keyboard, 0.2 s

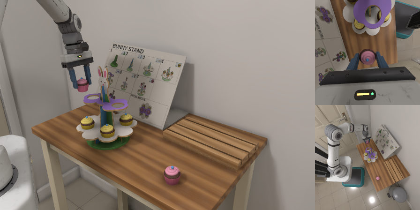R -295 384 1023, 12 99 -11, -70 0 -71, 49. Base. Camera 553, 0 42 91, 100 0 0

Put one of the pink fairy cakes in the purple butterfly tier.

> d22 r26 s34 e3 x2
